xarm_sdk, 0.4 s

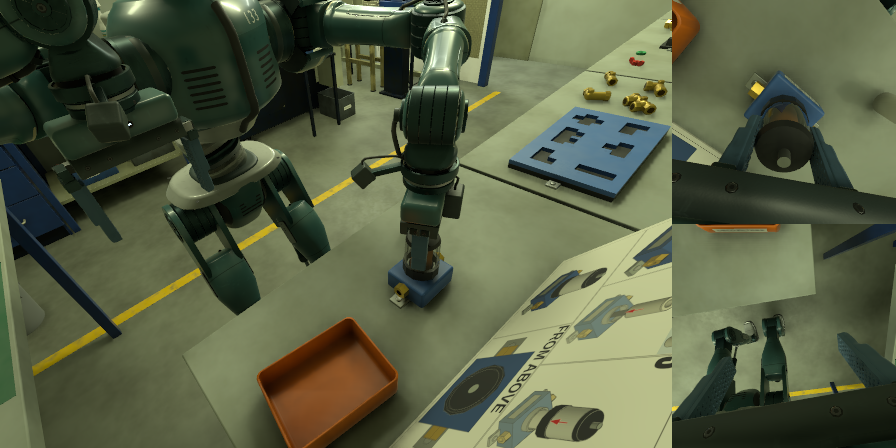R 302 -242 227, 0 0 -100, 0 -100 0, 110. L 514 14 82, 1 0 -100, -39 92 0, 50. Base. Camera 702 -312 455, -58 50 -65, 71 69 -10
right.set_servo_cartesian([301.6, -241.9, 227.1, -179.9, 0.0, -0.1])
right.set_gripper_position(850)
left.set_servo_cartesian([514.3, 13.9, 81.9, -180.0, 0.3, -156.8])
left.set_gripper_position(385)
base.move(0.0, 0.0, 0.0)

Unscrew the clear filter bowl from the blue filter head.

right.set_servo_cartesian([301.5, -241.7, 227.2, -179.9, 0.0, -0.1])
left.set_servo_cartesian([514.4, 14.0, 81.9, -180.1, -0.2, -105.1])
left.set_gripper_position(308)
base.move(-0.2, -0.1, 0.0)
